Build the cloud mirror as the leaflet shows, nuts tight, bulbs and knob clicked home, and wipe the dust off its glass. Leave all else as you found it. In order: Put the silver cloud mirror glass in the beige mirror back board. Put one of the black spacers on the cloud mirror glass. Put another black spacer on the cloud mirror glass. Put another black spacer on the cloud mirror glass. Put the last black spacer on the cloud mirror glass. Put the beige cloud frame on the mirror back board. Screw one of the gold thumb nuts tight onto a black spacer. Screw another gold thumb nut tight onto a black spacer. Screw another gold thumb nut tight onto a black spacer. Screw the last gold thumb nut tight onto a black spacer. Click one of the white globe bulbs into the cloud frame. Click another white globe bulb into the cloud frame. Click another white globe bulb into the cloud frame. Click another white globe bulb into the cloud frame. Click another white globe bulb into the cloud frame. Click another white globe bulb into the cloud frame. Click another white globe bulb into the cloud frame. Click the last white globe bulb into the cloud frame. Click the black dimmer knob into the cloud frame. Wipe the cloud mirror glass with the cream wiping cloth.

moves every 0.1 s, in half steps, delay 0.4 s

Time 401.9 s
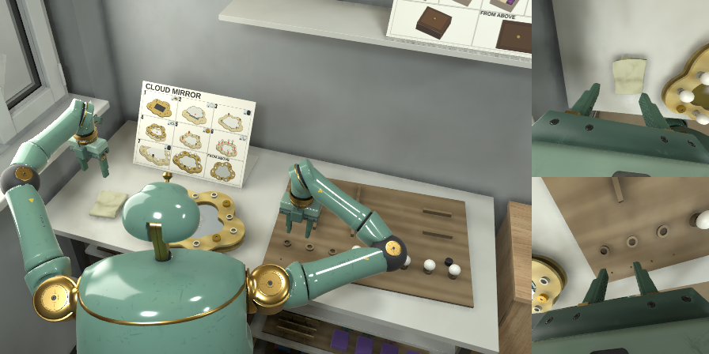C540 R533771503499600500594501466045e582740458 L371761557501600500591499460070e352710487

R607504487
R592514490500500498496
R568526491e500496464 Le500500498
R538536495
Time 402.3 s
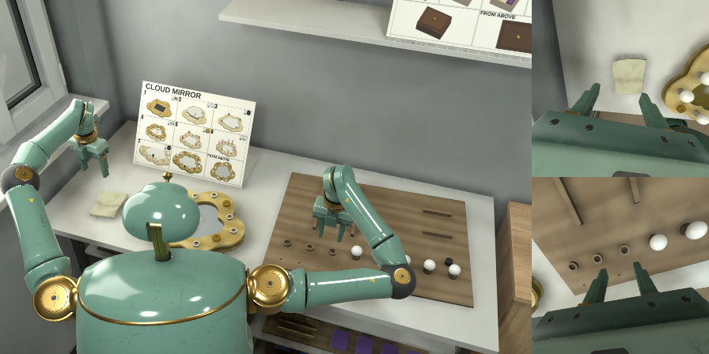C540 R556772500499600500594501467045e585747443 L371761557501600500591499460070e352710487

R514538497
R502534498500500498500e499498488
R500528498
R500522500
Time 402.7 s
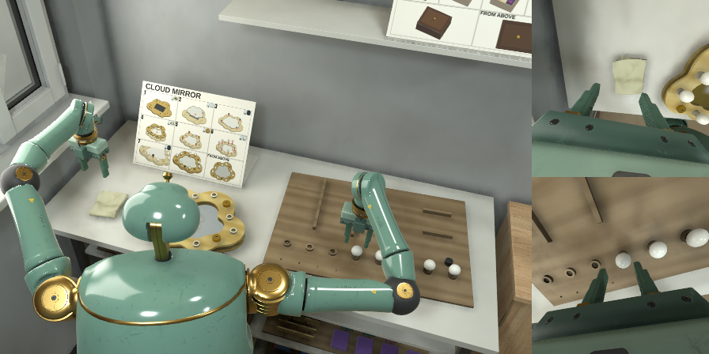C540 R573776498499600500594501466047e586748433 L371761557501600500591499460070e352710487

R500518500
R500510500
R500504498
hold
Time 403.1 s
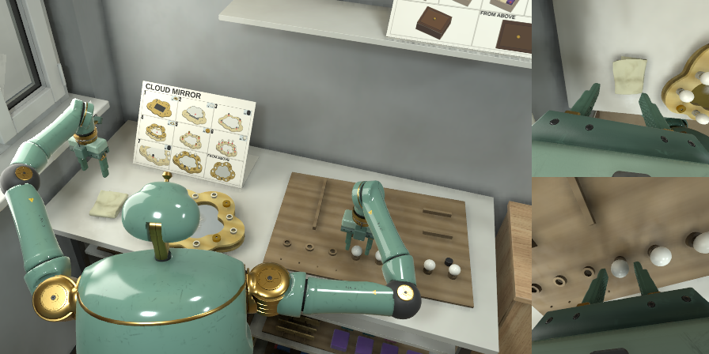C540 R574784498500600500594500467047e585748430 L371760557501600500591499460070e352710487

R500500500
hold
hold
hold
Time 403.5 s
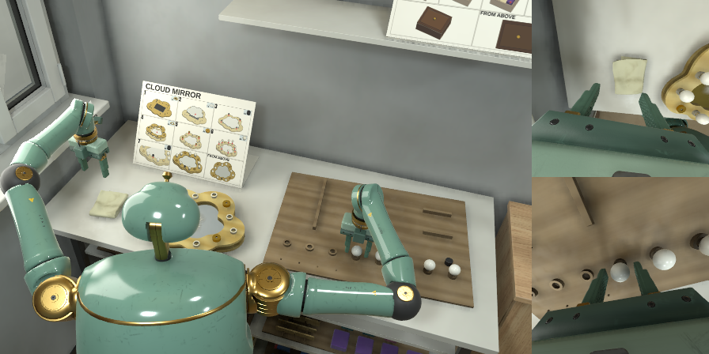C540 R574786498500600500594500467047e585749429 L371761557501600500591499460070e352710487

R500500500500500500493
R500500500500500500487
hold
R500498498500500500490
hold
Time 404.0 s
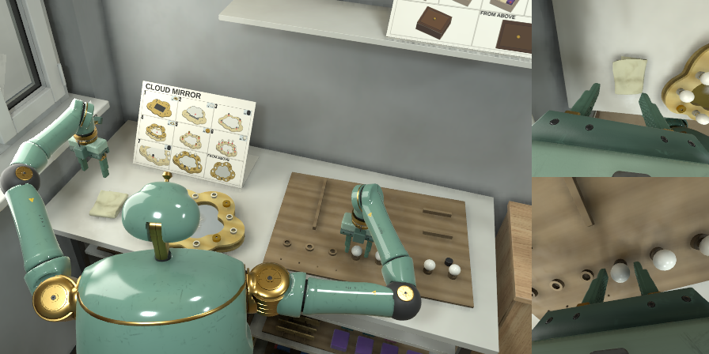C540 R574786498500600500594500467047e585749429 L371761557501600500591499460070e352710487

hold
hold
hold
hold
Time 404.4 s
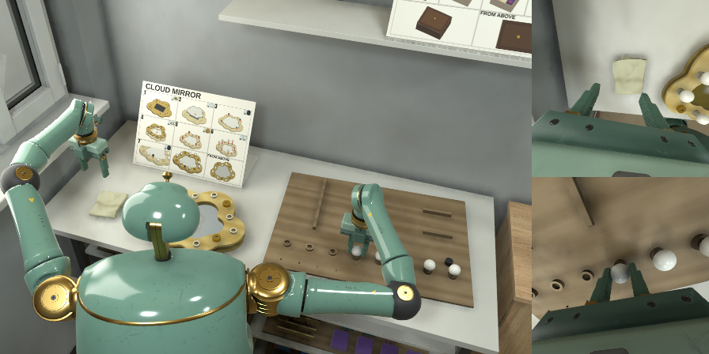C540 R574786499500600500594500467030e585749429 L371761557501600500591499460070e352710487

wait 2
R500494500
R500490500
R500486498
R500480498
R500470498
R500462500
R500454500
R496450500
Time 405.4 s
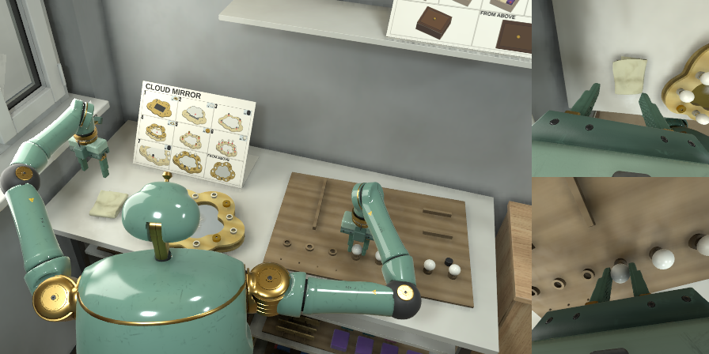C540 R574784498500600500594500467030e585748430 L371761557501600500591499460070e352710487

R479452509
R453460521
R430478531
R414494536
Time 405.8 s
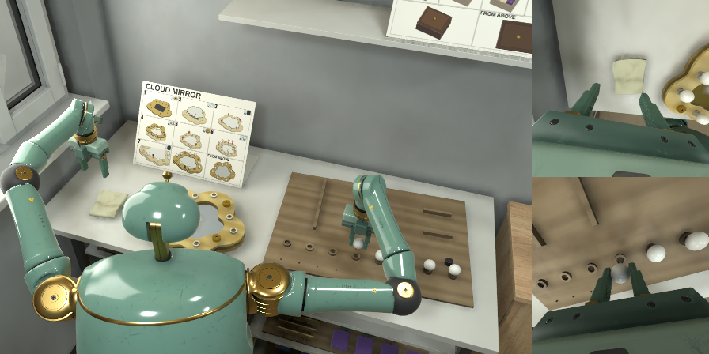C540 R574776499500600500594500467030e586746432 L371761557501600500591499460070e352710487

R408500538e489506577
R408500538
R408500538
R410498538
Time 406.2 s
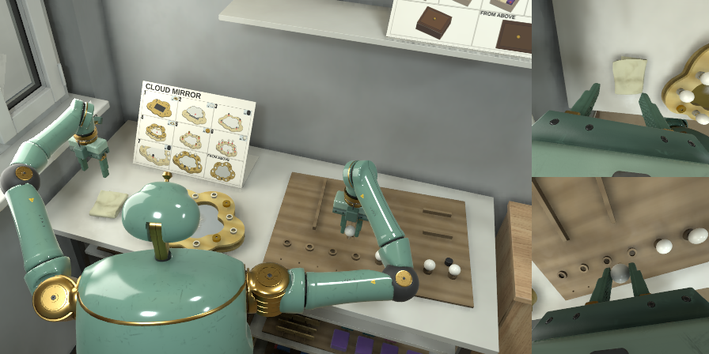C540 R565768503501600500594499466030e585744441 L371761557501600500591499460070e352710487

R410500538e469490578
R409502540e463478575
R411498540
R411498540e453480573
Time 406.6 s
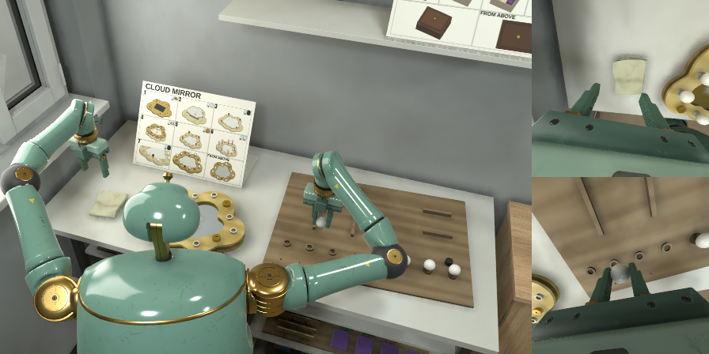C540 R542769513501600500594499467030e580745463 L371760557501600500591499460070e352711487

R411500540
R409498540
R408496538
R410498538
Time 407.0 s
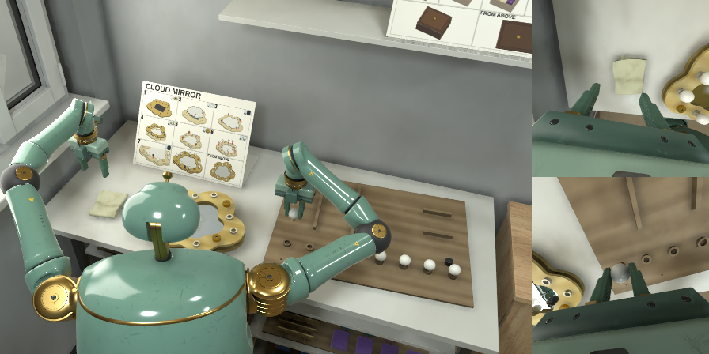C540 R525769521501600499594499467030e574742476 L371760557501600500591499460070e352710487

R411500540
R409500542
R411500540e423482543
R412500538
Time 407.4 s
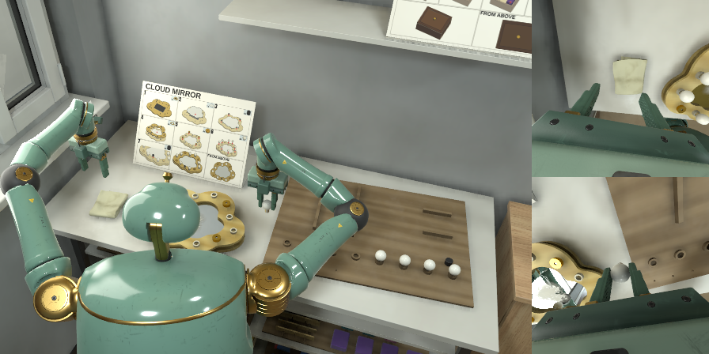C540 R505768529501600499594499466030e561739492 L371760557501600500591499460070e352711487

R411500540
R411500542
R411500542
R413498540
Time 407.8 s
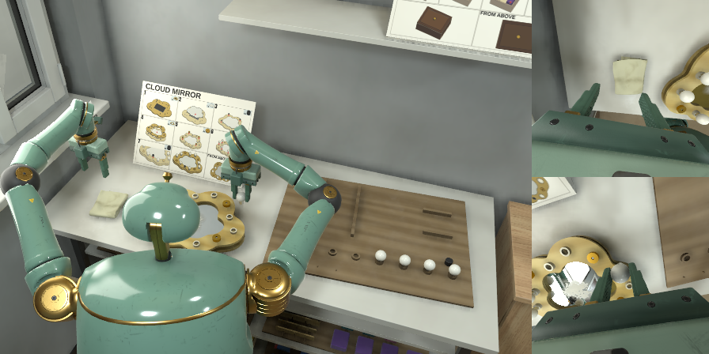C540 R485769538501600499594499467030e544736504 L371761557501600500591499460070e352711487

R416500538
R426502533
R449508524
R475514514
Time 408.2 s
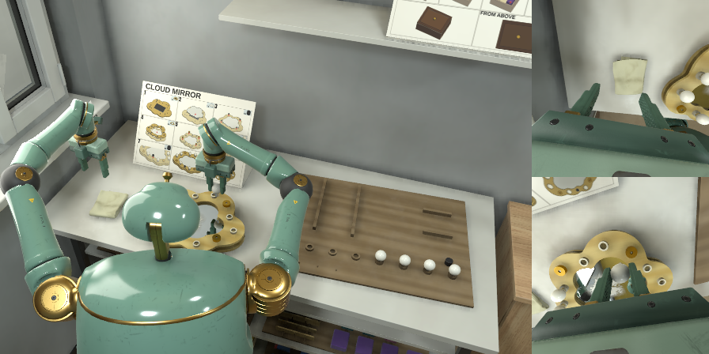C540 R465769547501600499594499467030e524734511 L371761557501600500591499460070e352711487

R492514507
R498508502
hold
hold
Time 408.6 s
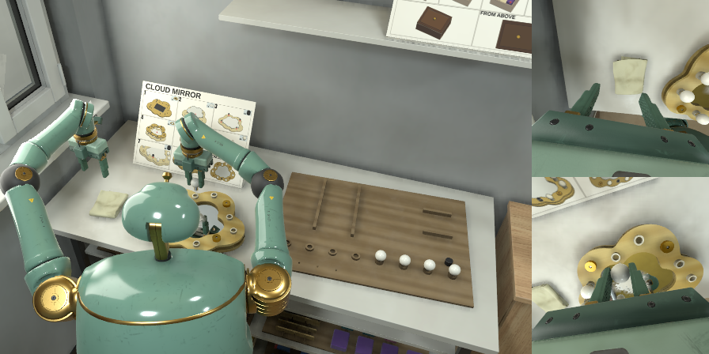C540 R449770554501600499594499467030e506732512 L371761557501600500591499460070e352710487

hold
hold
hold
R504504502
R504508504
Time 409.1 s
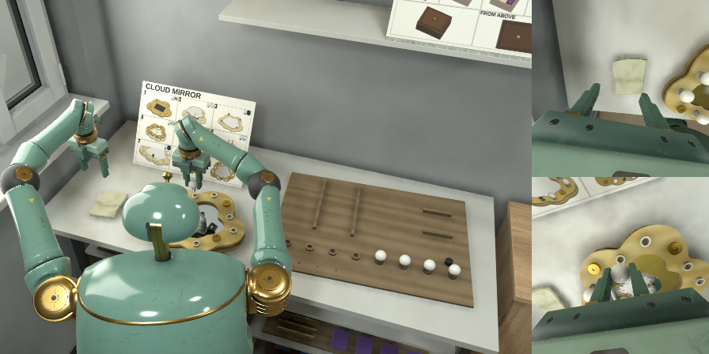C540 R448772555500600500594500467030e504734513 L371761557501600500591499460070e352710487

R504512502
R502514500
R500514498
R500512498
R500510498
R500508500
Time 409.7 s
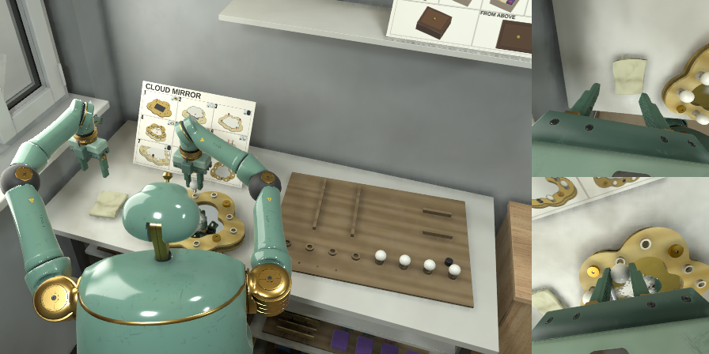C540 R449774556500600500594500467030e505735513 L371761557501600500591499460070e352710487

R502506500
R502506498
hold
hold
